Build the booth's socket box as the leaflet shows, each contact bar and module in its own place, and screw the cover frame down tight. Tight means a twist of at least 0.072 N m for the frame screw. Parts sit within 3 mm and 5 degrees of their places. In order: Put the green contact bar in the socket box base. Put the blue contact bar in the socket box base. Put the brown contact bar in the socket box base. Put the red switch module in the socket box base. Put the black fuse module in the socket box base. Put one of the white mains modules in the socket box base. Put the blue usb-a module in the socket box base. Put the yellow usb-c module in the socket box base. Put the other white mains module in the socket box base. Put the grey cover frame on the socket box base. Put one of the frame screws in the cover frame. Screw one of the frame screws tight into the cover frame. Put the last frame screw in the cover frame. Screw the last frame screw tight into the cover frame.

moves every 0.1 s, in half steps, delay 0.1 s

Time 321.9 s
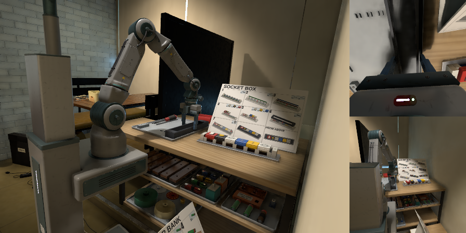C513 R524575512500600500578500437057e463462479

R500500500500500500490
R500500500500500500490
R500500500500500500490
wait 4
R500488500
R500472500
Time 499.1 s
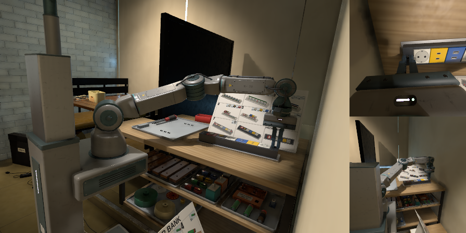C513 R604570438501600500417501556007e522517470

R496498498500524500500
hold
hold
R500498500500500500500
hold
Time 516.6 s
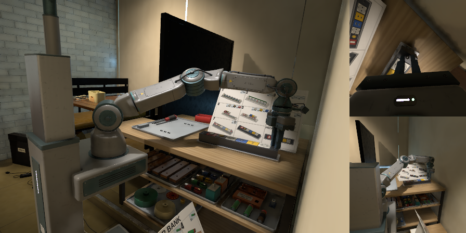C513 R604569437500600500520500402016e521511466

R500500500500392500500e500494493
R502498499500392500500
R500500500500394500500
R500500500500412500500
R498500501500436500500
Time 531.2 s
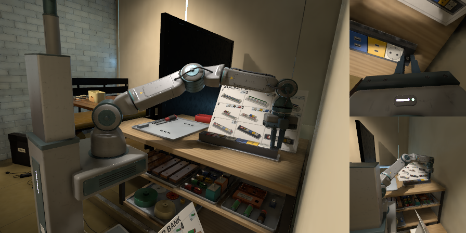C513 R605570437500600500599500487015e520507462

hold
hold
R500500500500500500485
hold
hold
hold
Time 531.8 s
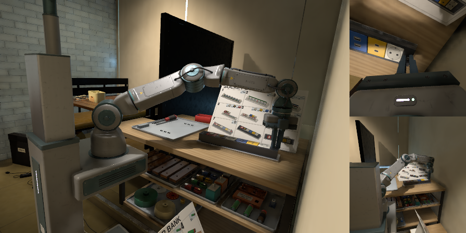C513 R605570437500600500599500487008e520507461

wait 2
R500500500500514500500e502506506
R500498500500530500500
R500498500500550500500
R500498500500562500500
R500500500500570500500
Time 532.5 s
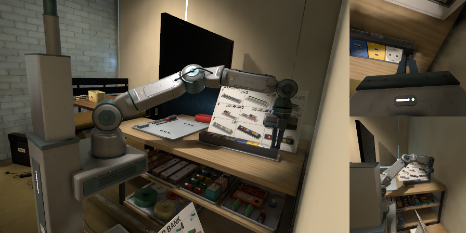C513 R605570437500600500595500468007e520508462

R500500500500572500500
R500500500500572500500
R500500500500572500500e503510510
R500500500500572500500
R500500500500572500500
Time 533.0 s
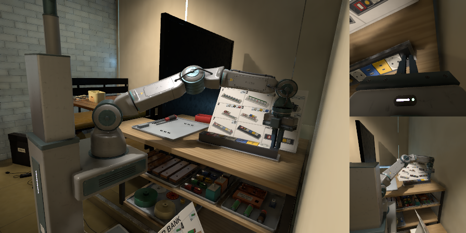C513 R604570437500600500559500419007e521509464

R500498500500572500500
R500498500500570500500
R500498500500570500500
R502498499500572500500e502512506
R500498500500572500500
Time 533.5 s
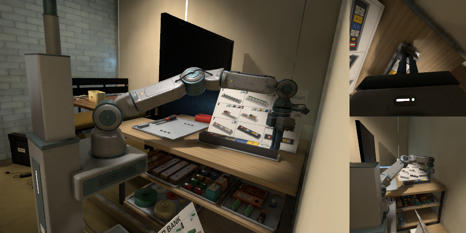C513 R604570437500600500501500400007e521511465

R500498500500572500500
R500498500499572498500
R500500500499572498500
R500498500500572500500
R500498500500572500500
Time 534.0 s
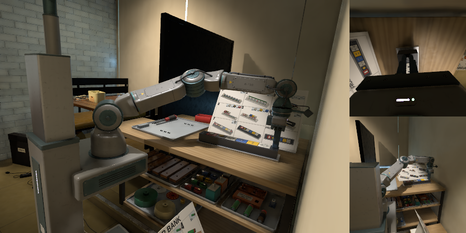C513 R604570437500600500442500418007e521512467

R500498500500572500500e505512506
R500498500500572500500
R500498500500572500500
R502498499500572500500
R502498499500572500500
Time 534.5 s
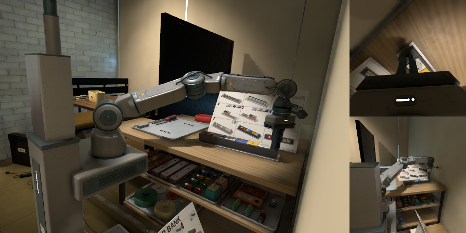C513 R604570437500600500405500468007e522514468

R500498500500572500500
R500500500499570498500
R500500500500570500500e500510507
R500500500500572500500
R500500500500570500500
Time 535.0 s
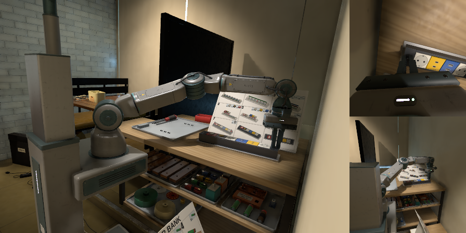C513 R604570437500600500404500529007e522516469

R500500500500558500500
R500500500500542500500
R500500500500524500500
hold
hold
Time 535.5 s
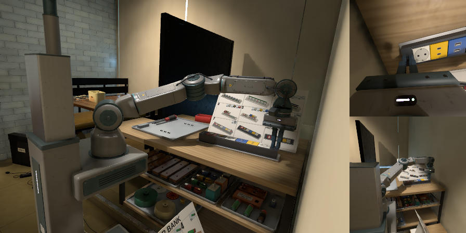C513 R604570437500600501426500567007e523517469

hold
R500500500500500500514
R500500500500500500507
hold
hold
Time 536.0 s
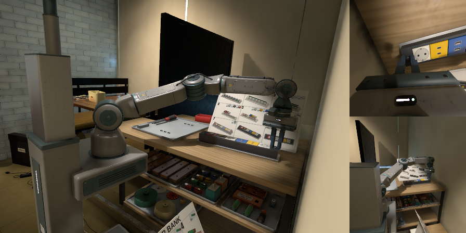C513 R604570437500600500427500568014e523517469

R500500500500488500500
R500500500500468500500
R500500500500442500500
R500500500500416500500e497498500
R500498500500398500500
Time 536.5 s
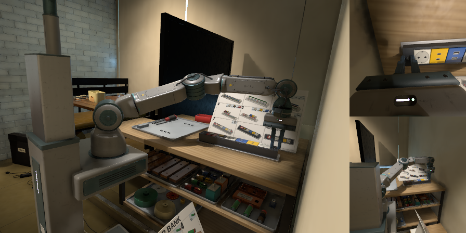C513 R604570437500600500411500545014e523516469

R500500500500392500500
R500500500500392500500
R500500500500392500500e496492498
R500500500500392500500
R499500498500392500500
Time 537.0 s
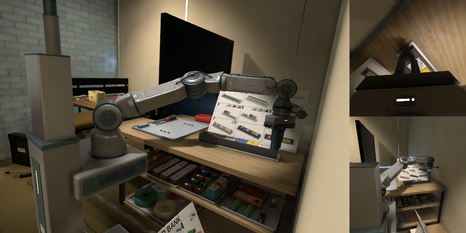C513 R604570437500600500410500456014e522514468

R499498498500392500500
R499498498500392500500e496492495
R500498500500392500500
R501500502500392500500
R498498501500392500500
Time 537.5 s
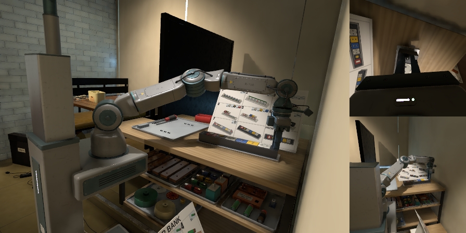C513 R604570437500600500483500402014e521512466

R498500501500392500500e498492497
R500500500500392500500
R500500500500392500500
R500498497500392500500
R500498500500392500500e497492492
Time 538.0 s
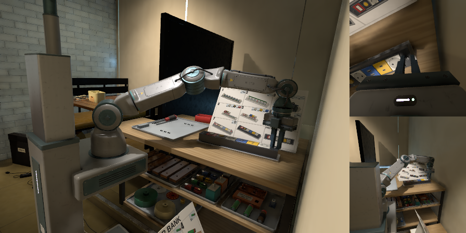C513 R604570437500600500569500428014e521509464

R501500502500402500500
R500500503500422500500
R499500498500450500500
R500500500502476499500
R500500500
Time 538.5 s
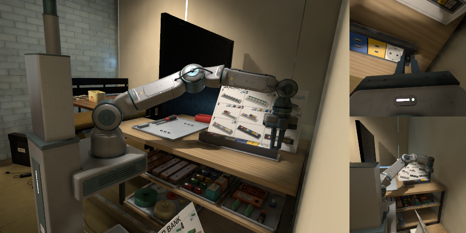C513 R605570437500600500599500486014e520507462

hold
hold
R500500500498502501486
hold
R500500500500500500500
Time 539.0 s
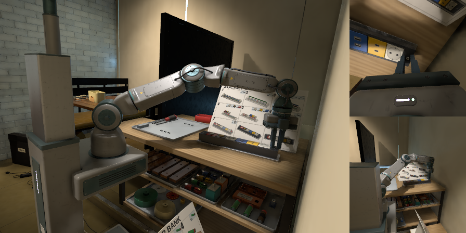C513 R605570437500600500599500487008e520507462

hold
hold
hold
R500500500500514500500
R500500500500530500500
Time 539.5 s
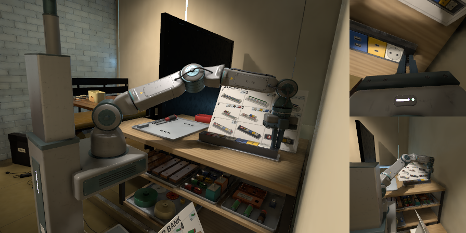C513 R605570437500600500599500487008e520507462

R500500500500550500500
R500500500500562500500
R500500500500570500500e501510512
R500500500500572500500
R500500500498572501500
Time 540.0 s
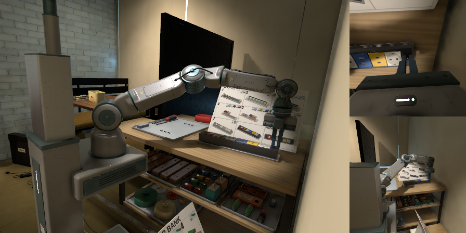C513 R604570437500600501581500442008e520508463

R500500500500572500500
R500500500500572500500
R500500500500572500500
R500500500500572500500
R500500500500572500500e502510509
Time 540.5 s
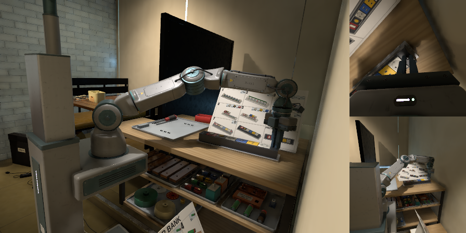C513 R604570437500600500531500405008e521510465

R500500500500572500500
R499500498500572500500
R499500498500572500500
R500500500500572500500
R500500500500570500500
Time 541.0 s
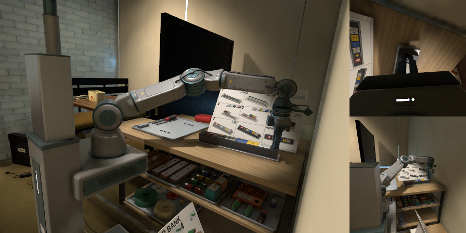C513 R604570437500600500470500405008e521511466

R500500500500570500500e503512508
R500500500500572500500
R500500500500572500500
R500500500500572500500
R500500500500572500500
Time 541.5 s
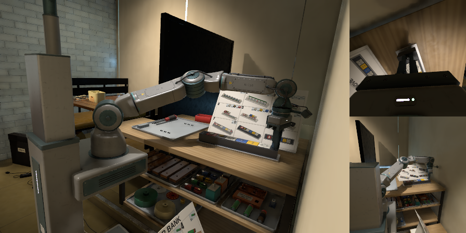C513 R604570437500600500424500435008e522513468

R500500500500572500500
R500500500500572500500
R500500500500572500500e505512506
R500500500500572500500
R500500500500572500500
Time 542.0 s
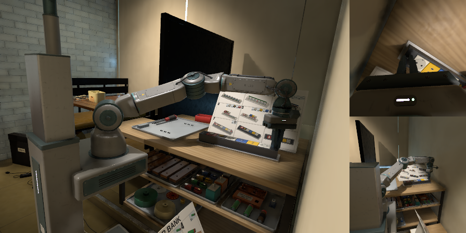C513 R604570437500600500400500499008e522515468

R502500499500572500500
R502500499500572500500
R502500499500568500500
R502500499500558500500
R502500499500542500500
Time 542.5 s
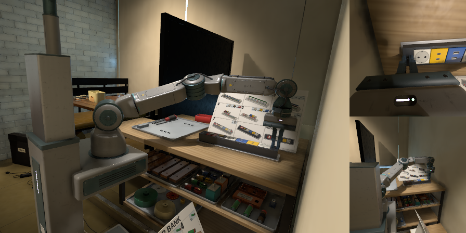C513 R604570437500600501417500556008e523516469

R502500499499524498500
hold
hold
R500500500500498500514
R500500500500498500507
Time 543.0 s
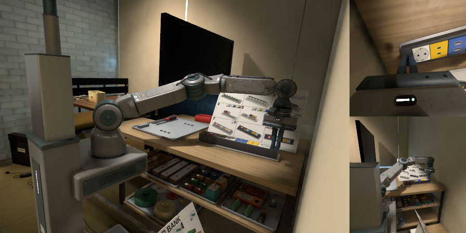C513 R604570437500600500427500568008e523517469

hold
R500500500500500500500
R500500500500498500500e501506502
R500500500500480500500e501506502
R500500500500456500500
R500498500500426500500
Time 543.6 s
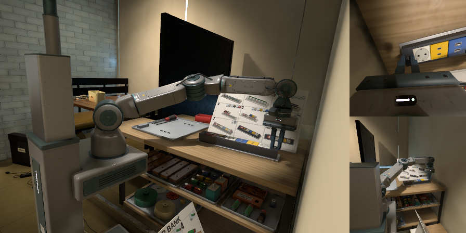C513 R604570437500600500423500564015e523517469

R500498500500406500500
R500500500500394500500
R498500501500392500500e497494500
R498500501500392500500
R500500500500392500500
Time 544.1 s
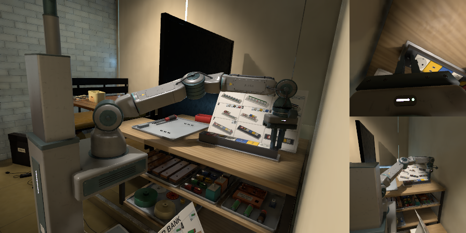C513 R604570437500600500400500501015e522515468

R500500500500392500500
R499500498500392500500e498492497
R498498501500392500500
R500500500500392500500
R500500500500392500500
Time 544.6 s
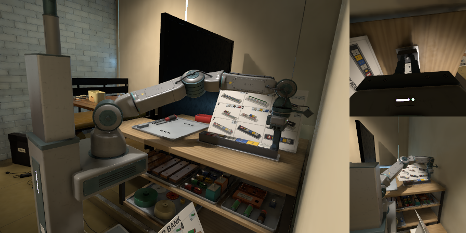C513 R604570437500600500448500415015e522513467

R500500500500392500500
R498498501500392500500e498492497
R499500498500392500500
R499500498500392500500
R500500500500392500500
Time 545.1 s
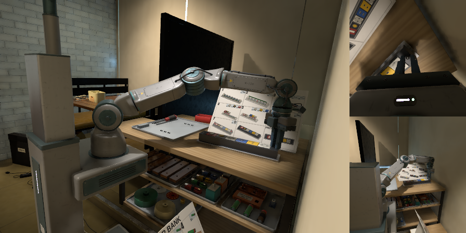C513 R604570437500600500538500407015e521510465

R500500500500392500500
R501498502500394500500e495494494
R500498500499412498500
R500500500499436498500
R500500500500464500500
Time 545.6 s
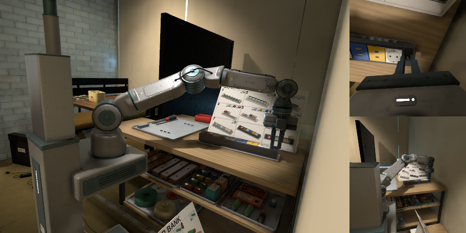C513 R604570437500600500596500471015e520508463

hold
hold
hold
R500498503500500500485
hold
hold
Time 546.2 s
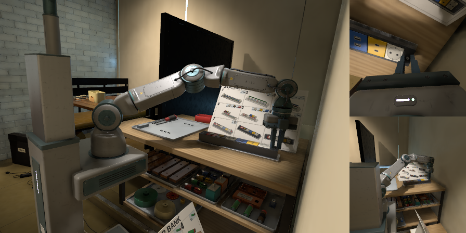C513 R604570437500600500599500487015e520507462

hold
hold
hold
R500500500500514500500
R500500500500530500500
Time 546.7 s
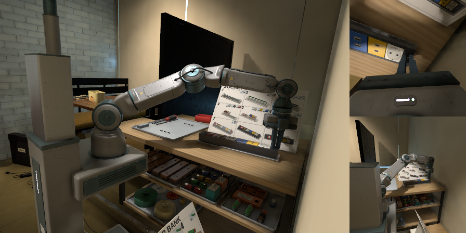C513 R605570437500600500599500487008e520507462

R500500500500550500500
R500500500500564500500
R500500500500570500500
R500500500500572500500e500508510
R500500500500572500500
